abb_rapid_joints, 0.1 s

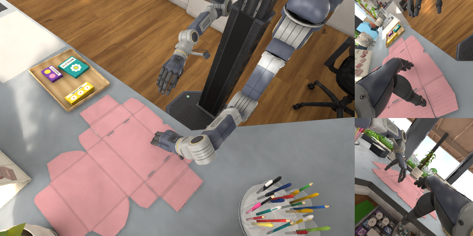R joints 13 -47 -27 128 17 -16 -39, 348 -49 842, 54 18 -82, 78 27 57, 96, tips 15 -12 123, 21 106 124, 4 106 125, -13 107 122, -28 104 102. L joints 5 39 -5 64 41 -102 -84, 522 115 783, 0 -1 -100, 2 100 -1, 96, tips 16 12 123, 21 -106 124, 5 -104 126, -13 -107 122, -28 -104 102. Torso joints 529. Base. Camera 808 282 1554, -45 -26 -86, -65 75 11
T_ROB_R: MoveAbsJ [12.5,-46.6,-26.9,127.8,17.1,-16.4,-38.6], vmax, fine, tool0;
T_ROB_R: g_MoveTo 96.0;
T_ROB_R: Set_thumb [15.0,-12.0,123.1];
T_ROB_R: Set_index [21.1,105.7,124.2];
T_ROB_R: Set_middle [4.0,106.2,125.3];
T_ROB_R: Set_ring [-12.5,106.7,121.6];
T_ROB_R: Set_little [-28.2,104.4,102.2];
T_ROB_L: MoveAbsJ [5.0,38.7,-4.6,64.3,41.5,-101.5,-83.7], vmax, fine, tool0;
T_ROB_L: g_MoveTo 96.0;
T_ROB_L: Set_thumb [15.7,11.8,122.9];
T_ROB_L: Set_index [21.1,-105.7,124.2];
T_ROB_L: Set_middle [5.0,-104.5,125.7];
T_ROB_L: Set_ring [-12.5,-106.9,121.5];
T_ROB_L: Set_little [-28.1,-104.4,102.2];
Set_torso [529.2];
Set_base [0.0,0.0,0.0];

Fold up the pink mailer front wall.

T_ROB_R: MoveAbsJ [12.5,-46.6,-26.8,127.8,17.2,-16.3,-38.6], vmax, fine, tool0;
T_ROB_R: Set_thumb [14.9,-11.9,123.1];
T_ROB_L: MoveAbsJ [4.2,44.2,-5.1,56.0,40.8,-99.0,-85.0], vmax, fine, tool0;
T_ROB_L: Set_thumb [14.8,12.4,123.0];
T_ROB_L: Set_middle [4.3,-105.8,125.6];
Set_base [0.0,0.1,0.0];
